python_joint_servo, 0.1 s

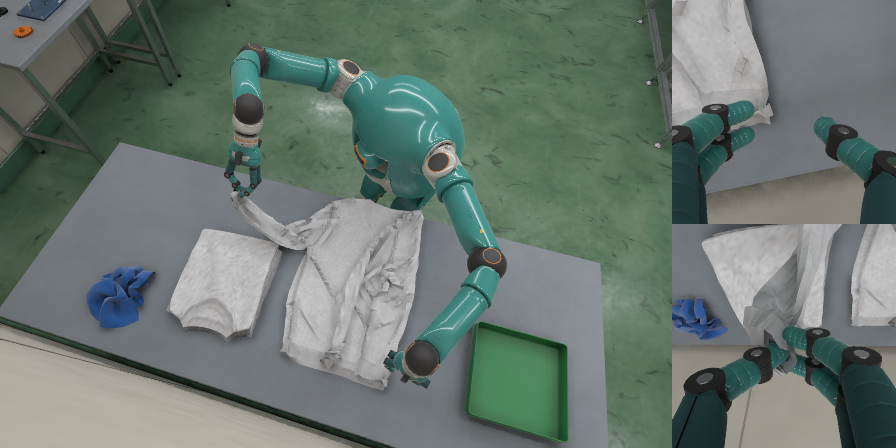R joints 134 54 -75 84 -83 84 118, 596 -48 343, 42 19 -89, -55 83 -9, 0, tips 0 -5 143, 12 6 146, -12 5 145. L joints 87 89 -59 61 -84 93 101, 523 580 125, 0 1 -100, -29 96 1, 46, tips 0 32 146, 12 -31 146, -12 -31 147. Torso joints 406. Base. Camera 755 558 1218, -30 -36 -88, -78 62 1
right.servo_j([2.347, 0.943, -1.300, 1.474, -1.449, 1.460, 2.062])
right.gripper.move(0.000)
right.move_thumb(0.000, -0.005, 0.143)
right.move_index(0.012, 0.006, 0.146)
right.move_middle(-0.012, 0.005, 0.145)
left.servo_j([1.518, 1.554, -1.034, 1.062, -1.472, 1.625, 1.761])
left.gripper.move(0.046)
left.move_thumb(0.000, 0.032, 0.146)
left.move_index(0.012, -0.031, 0.146)
left.move_middle(-0.012, -0.031, 0.147)
torso.move(0.406)
base.move(0.000, 0.000, 0.000)

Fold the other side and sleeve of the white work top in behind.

right.servo_j([2.383, 0.906, -1.282, 1.495, -1.464, 1.445, 2.132])
right.move_thumb(0.000, 0.005, 0.138)
right.move_index(0.012, -0.002, 0.142)
right.move_middle(-0.012, -0.003, 0.141)
left.servo_j([1.496, 1.614, -1.024, 1.113, -1.449, 1.624, 1.709])
left.gripper.move(0.049)
left.move_thumb(0.000, 0.034, 0.146)
left.move_index(0.012, -0.033, 0.146)
left.move_middle(-0.012, -0.032, 0.147)
